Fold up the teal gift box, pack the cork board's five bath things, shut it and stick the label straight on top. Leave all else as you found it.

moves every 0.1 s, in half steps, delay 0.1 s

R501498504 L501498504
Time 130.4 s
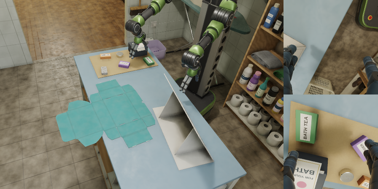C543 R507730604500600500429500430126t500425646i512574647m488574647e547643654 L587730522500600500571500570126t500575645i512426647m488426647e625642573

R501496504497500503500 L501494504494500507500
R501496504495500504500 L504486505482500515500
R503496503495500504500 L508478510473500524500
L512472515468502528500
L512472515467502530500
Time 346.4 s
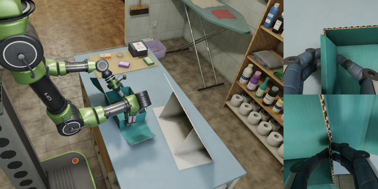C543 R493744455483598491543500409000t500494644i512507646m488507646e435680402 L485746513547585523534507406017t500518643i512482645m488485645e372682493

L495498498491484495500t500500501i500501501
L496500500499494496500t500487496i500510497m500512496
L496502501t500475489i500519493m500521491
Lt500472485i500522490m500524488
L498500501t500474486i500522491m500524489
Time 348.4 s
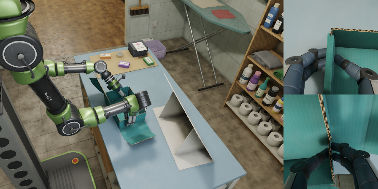C543 R493744455483598491543500409000t500494644i512507646m488507646e435680402 L484747514546585526544504410007t500513642i512488644m488489644e370682492

hold
L497516499
L497520499
L496526500
L497528497m500518492
L497532497
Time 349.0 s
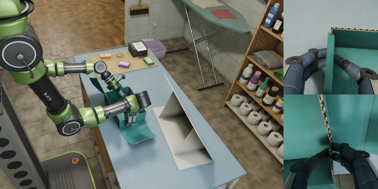C543 R493744455483598492543500410000t500494644i512507646m488507646e435680402 L485748514547584526544504410006t500511641i512488644m488489644e370682492

L497534497
hold
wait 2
R497502499t500521488i500480490m500482491 L496524500
R501498502t500508496i500493497m500493497 L496520500
R514498508502500495500t500499500i500501500m500501500
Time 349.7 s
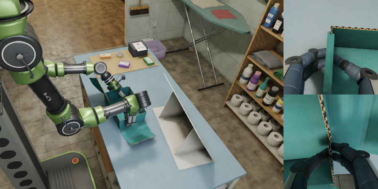C543 R493744455483598492543500409000t500493645i512507647m488507646e435680402 L485749514547584526544504410004t500510640i512488644m488489644e370682492

R530498516506500487500t500498500i500502500m500502500
R546498523510500481500t500497500i500503500m500503500
R551498525511500479500t500497500i500504500m500503500
R551498525512500480500t500487500i500512500m500513500
R547496522510498481500t500480500i500520499m500520500
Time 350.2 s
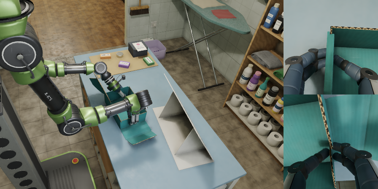C543 R499744457491599495542500409004t500490645i512510647m488511646e437679403 L485749514547584526544504410004t500510640i512488644m488489644e370682492

R534496517m500517500
R519498510503500492500i500512500
Rt500495500
Rt500504500i500496500m500496500
Rt500504500i500495500
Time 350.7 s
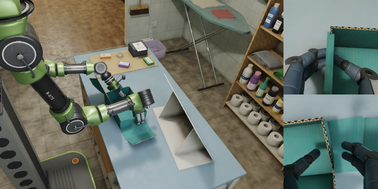C543 R506743460500600500543500410042t500470645i512529646m488529646e438679404 L485749514547584526544504410004t500510640i512488644m488489644e370682492

hold
Rt500504500i500495500m500496500
Rt500504500i500495500m500496500
Rm500496500
Rt500504500i500495500m500496500
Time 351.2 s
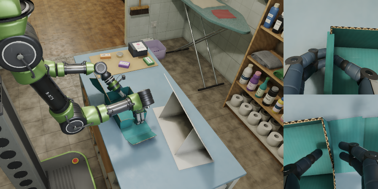C543 R506743461500600500543500410029t500476645i512522646m488523646e438679404 L485749514547584526544504410004t500510640i512488644m488489644e370682492

Rt500504500i500495500m500496500
Rm500496500
Rt500504500i500495500m500496500
Rt500504500i500495500m500496500
Rm500496500
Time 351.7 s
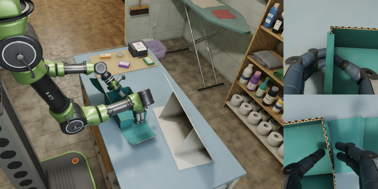C543 R506743461500600500543500410019t500481645i512517646m488518646e438679404 L485749514547584526544504410004t500510640i512488644m488489644e370682492

Rt500504500i500495500m500496500
Rt500504500i500495500m500496500
Ri500495500m500496500
Rt500504500i500495500m500496500
Rt500504500i500495500m500496500
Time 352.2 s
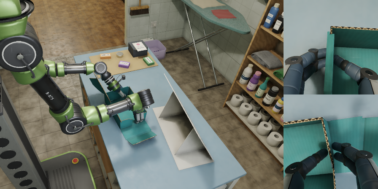C543 R506743461500600500543500410007t500487645i512510647m488512646e438679404 L485749514547584526544504410004t500510640i512488644m488489644e370682492

Ri500495500m500496500
Rt500504501m500496501
Rt500499500i500500499m500496500
Rt500505498i500494498m500497499
Rt500516491i500485493m500488494
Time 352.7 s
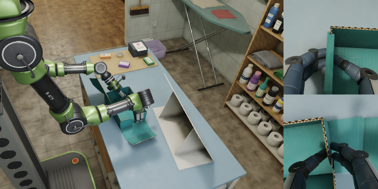C543 R506743461500600500543500410001t500489646i512507647m488507647e438679404 L485749514547584526544504410004t500510640i512488644m488489644e370682492

Rt500527484i500477488m500480489
Rt500529481i500475486m500478487
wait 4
R501500502
hold
hold
hold
R498504501501500497500
R496508500503500492500
R493512498505500490500
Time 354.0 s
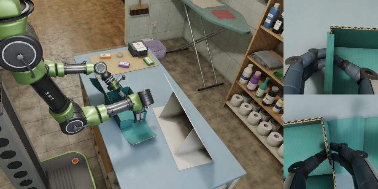C543 R506743461501600500543500410000t500492644i512505646m488506646e438679404 L485749514547584526544504410004t500510640i512488644m488489644e370682492

R492514497505500490500
R490518497505500491500
R490520495505500491500
R490520495503500492500
R489522494502498495500
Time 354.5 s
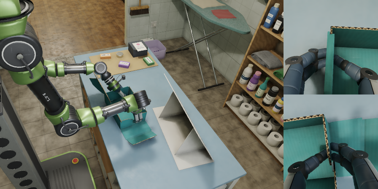C543 R505744461509600504542500409000t500492643i512505647m488506645e434680401 L485749514547584526544504410004t500510640i512488644m488489644e370682492

R491522495501498497500
hold
R491520495
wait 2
L497510497t500484492i500516493m500517493
L497502497t500489496i500512496m500512496
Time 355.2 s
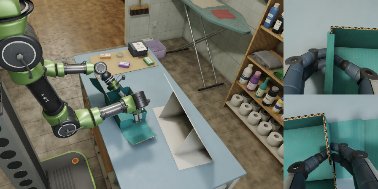C543 R505744461512599505543500410000t500492643i512505647m488506644e432681400 L485749514547584526544504410004t500510640i512488644m488489644e370682492

L497502497t500493498i500508497m500509497
L497502497t500495499i500506498m500507498
Lt500496500i500505499m500506499
Lt500497500i500504499m500505499
Lt500497500i500503499m500504499
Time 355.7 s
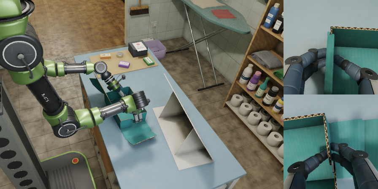C543 R505744461512599505543500410000t500492643i512505647m488505644e432681400 L485748514546585526544503410007t500512641i512487645m488488645e370682492

Lt500496499i500505499m500506498
hold
Lt500498500
Lm500505499
hold
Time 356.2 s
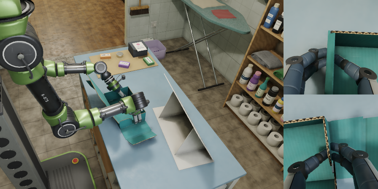C543 R505745460512599505543500410000t500492643i512505646m488506645e431681400 L484748514546585526544504410006t500511643i512487645m488488646e370682492

Lt500497499
Li500504499
L499502498t500492497i500508498m500509497
L499504498t500489495i500511496m500512495
Lt500489495
Lt500488495i500511496m500512495
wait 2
R497502499t500514493i500487494m500488495
R497496499499500503500t500500501i500499500m500499500
R489494494497498508500t500499500i500501500m500501500
R479494485493498516500t500498500i500502500m500503500
R470496477490498519500t500497499i500503499m500504499
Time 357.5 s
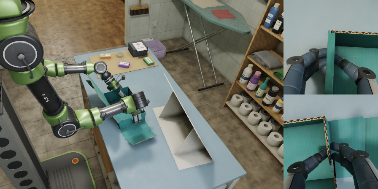C543 R504745460509599504543500410000t500490644i512507647m488507646e431681400 L484748514546585526544504410004t500510642i512488645m488489645e370682492

R466496474489498521500t500492500i500512499m500509500
R465496475489496521500t500481501i500521499m500517501
R465496477489496521500t500482501i500521500m500519501
R474498484
R486498491i500506500
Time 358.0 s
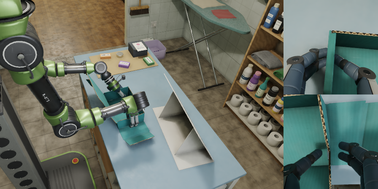C543 R497744455494600497545500411036t500472645i512526646m488524646e432681400 L484748514546585526543504410004t500510642i512489645m488489645e370682492

hold
Rt500503500i500496500m500496500
hold
Rt500504500i500496500
Rt500504500i500496500m500496500
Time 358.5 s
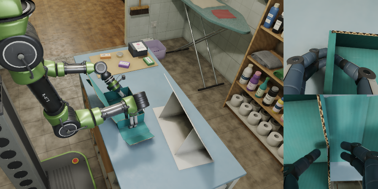C543 R496744454493600496545500411037t500472645i512527646m488526646e432681400 L484748514546585526543504410004t500510642i512489645m488489645e370682492

Ri500496500m500496500
Rt500504500i500496500m500496500
Ri500496500m500496500
Rt500504500i500496500m500496500 Lt500488494i500510497
Ri500496500m500496500
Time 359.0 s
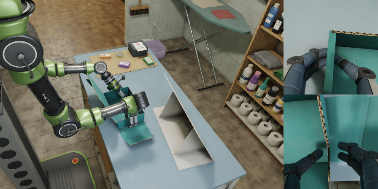C543 R496744454493600496545500411027t500477645i512521646m488520646e432681400 L484748514546585526543504410004t500510642i512489645m488489645e370682492

Rt500503500i500496500m500496500
Rt500504500i500496500m500496500
Ri500496500m500496500
Rt500503500i500496500m500496500
Rt500503500i500496500m500496500
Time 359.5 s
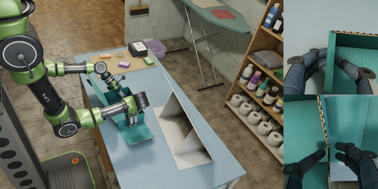C543 R496744454493600496545500411017t500482645i512516646m488515646e432681400 L484748514546585526543504410004t500510642i512489646m488489645e370682492

Rt500503500i500496500m500496500
Rt500503500i500496500m500496500
Rt500503500i500496500m500496500
Rt500503500i500496500m500496500
Rt500503500i500496500m500496500
